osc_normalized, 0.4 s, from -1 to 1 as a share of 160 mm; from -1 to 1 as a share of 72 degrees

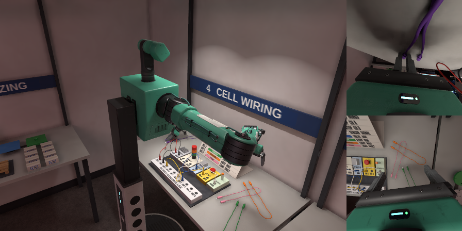R 434 -456 337, 34 8 -94, 22 -98 0, 110. L 457 457 16, -64 29 -71, -42 -91 0, 12. Base. Camera -509 -1103 1089, 50 76 -42, 83 -55 -1

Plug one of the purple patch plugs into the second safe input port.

[0.000, 0.000, 0.000, 0.000, 0.000, 0.000, -1.00, -0.015, -0.013, 0.061, 0.000, 0.000, 0.000, 1.00, 0.000, 0.000, 0.000]
